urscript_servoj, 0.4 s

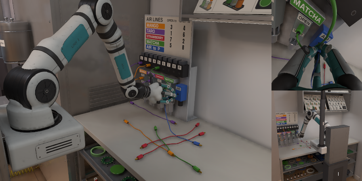R joints -22 48 106 38 -53 90, 762 153 165, 95 -14 -28, -22 -94 -27, 10, tips 0 -8 147, 16 -4 150, 9 15 151, -6 11 148, -9 -1 148. Torso joints 764. Base. Camera -85 -710 594, 55 77 -32, 81 -58 0
servoj([-0.3837, 0.8446, 1.8556, 0.6577, -0.9180, 1.5793])
rq_move(239)
set_thumb([0.000, -0.008, 0.147])
set_index([0.016, -0.004, 0.150])
set_middle([0.009, 0.015, 0.151])
set_ring([-0.006, 0.011, 0.148])
set_little([-0.009, -0.001, 0.148])
set_torso([0.764])
set_base([0.000, 0.000, 0.0000])

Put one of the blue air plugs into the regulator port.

servoj([-0.3769, 0.8570, 1.8337, 0.6542, -0.9078, 1.5748])
rq_move(255)
set_thumb([0.000, 0.006, 0.138])
set_index([0.011, -0.002, 0.148])
set_middle([0.005, 0.007, 0.147])
set_ring([0.000, -0.001, 0.142])
set_little([0.001, -0.003, 0.143])
